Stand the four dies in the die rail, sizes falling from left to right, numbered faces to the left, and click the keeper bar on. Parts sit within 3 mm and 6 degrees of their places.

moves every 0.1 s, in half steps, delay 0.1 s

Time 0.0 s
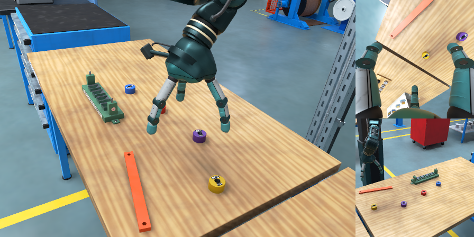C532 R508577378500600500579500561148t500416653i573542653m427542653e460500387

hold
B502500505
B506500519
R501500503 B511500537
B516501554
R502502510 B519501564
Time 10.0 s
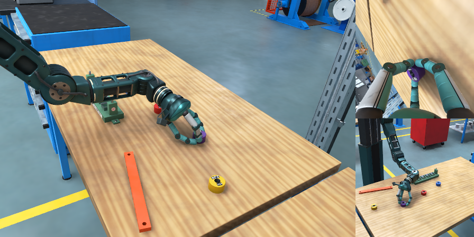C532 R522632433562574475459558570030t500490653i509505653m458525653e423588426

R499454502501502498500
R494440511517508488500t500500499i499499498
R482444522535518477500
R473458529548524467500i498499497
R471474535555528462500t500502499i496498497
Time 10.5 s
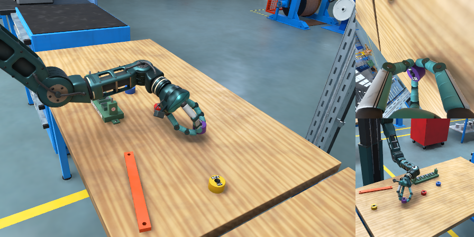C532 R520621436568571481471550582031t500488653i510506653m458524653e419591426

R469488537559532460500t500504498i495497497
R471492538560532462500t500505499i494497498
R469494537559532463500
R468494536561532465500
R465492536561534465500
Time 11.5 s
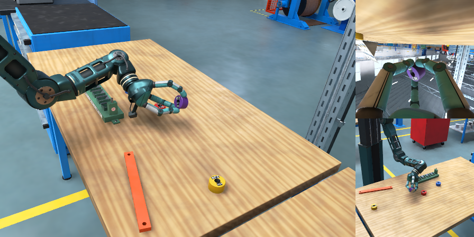C532 R503615455595529485528449581030t500489653i510506653m458524653e408595430

R444484529560540472500
R442484530560540475500
R439486533560542475500
R436484533559542476500
R433484533559544479500
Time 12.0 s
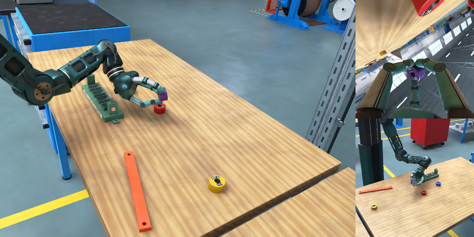C532 R488611462591520464532410531030t500489653i509505653m458524653e403594435

R432484532561544480500
R433484530559546482500
R432486529559548482500
R430486531558548483500
R429488529558548486500
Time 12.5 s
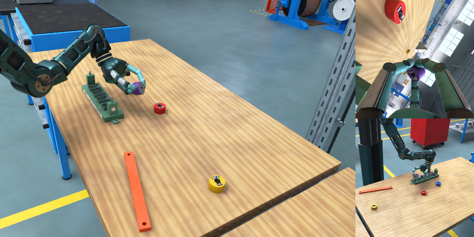C532 R470608470576531442516406470030t500489653i509505652m458524653e400591442

R430490528557550488500
R434494526556550492500
R438508524550548493500
R445524519544542495500
R464540512528528497500
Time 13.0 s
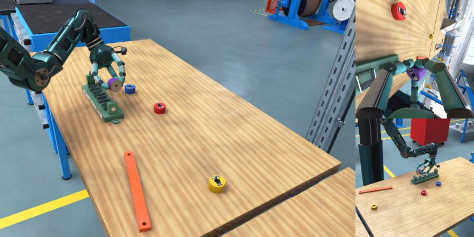C532 R453609477552555435485431429030t500490653i509505652m458524653e397590445

R485546506513512497500
R497532500
R500512500500500500500
R500500500
hold
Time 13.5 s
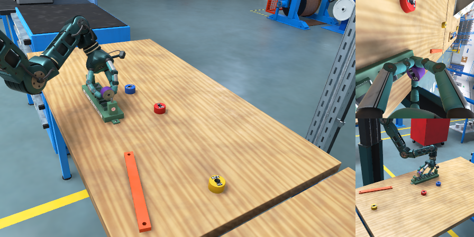C532 R449616478548561436478438425030t500490653i509505652m458524653e396592443

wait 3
R500500497
R501504496
R501508496
R501510496
R501510496
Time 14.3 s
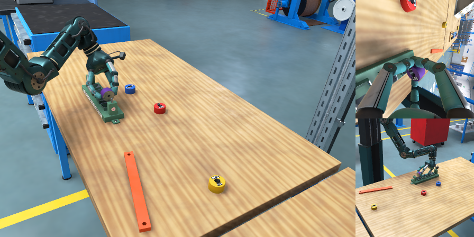C532 R449618477548561436478438425030t500490653i509505652m458524653e396592442

R501510496
R500510497
R501512498
R500512500
R500510500
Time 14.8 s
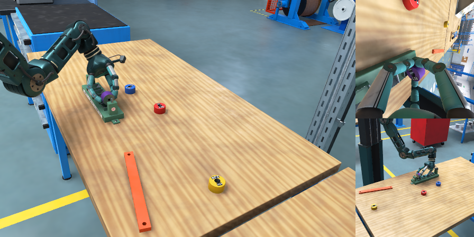C532 R450621476548561436478438425030t500490653i509505652m458524653e395593441

R500510500
R500512500
R498512499
R498510499
hold
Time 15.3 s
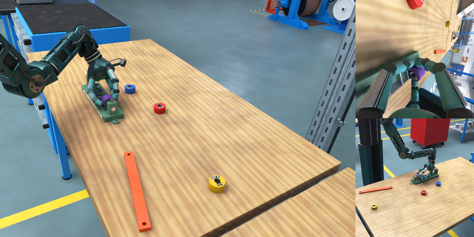C532 R450624476548561436478438425030t500490653i509505652m458524653e395594440

hold
R500500500
hold
Rt500490499i500500501m490506500
Rt500492498m485509499
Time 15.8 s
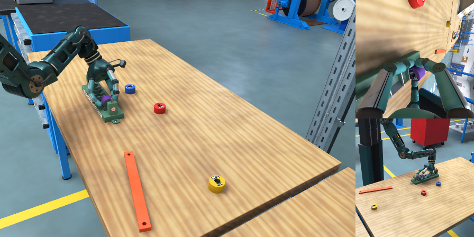C532 R450624476548561436478438425030t500489653i509505652m458525653e395593440

Rt500492498m485509499
Rt500497500i500500499
Rt500500501i499500498m499501500
Rt500501502m503498501
Ri498499498
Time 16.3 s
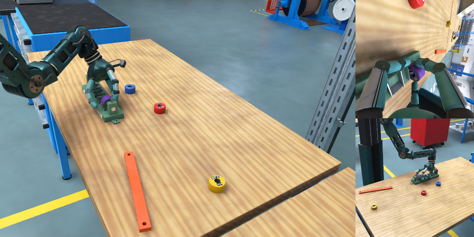C532 R450624476548561436478438425047t500481652i509505652m443533653e395593440

Ri498499499
Rt500501500i498499500
Ri498499501
Ri497499501
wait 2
R503480500i498499499
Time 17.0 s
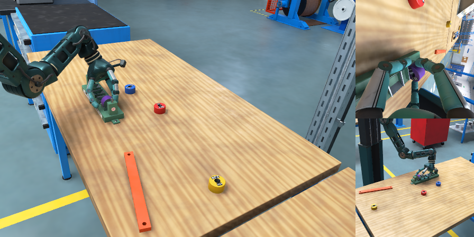C532 R450624477548561436478438425043t500482653i508505654m446531653e395593440

R507456501502502501500i499499497
R517436501509502508500i501500498
R528434497520502517500t500501500
R548448493537506528500i502501501m500500499
R561468489552508535500
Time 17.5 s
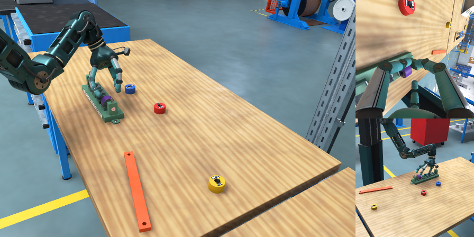C532 R455612476539574445483447417043t500483653i508505651m446531653e402590442

R567484485560510537500m499500499
R564494486563512537500t500501500
R560504485565516531500
R555512484566518527500
R553522479567520522500
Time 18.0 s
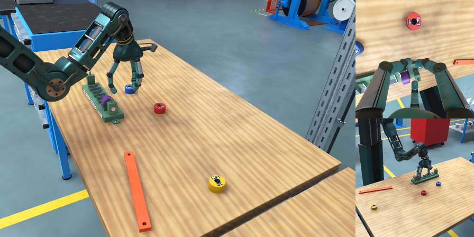C532 R470611474509599492481494402043t500484653i509505652m445532652e418590428

R553528477567522519500
R550530477567524517500
R545528475567524514500
R537524474561526511500
R532518474554524511500
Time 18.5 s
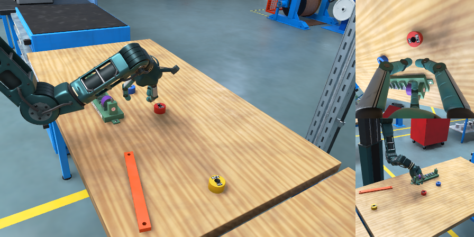C532 R482618469499588547459543419043t500484653i509505652m445532652e416597410

R524512478542522509500
R517510483532518506500
R509506492519510503500
hold
R500500500
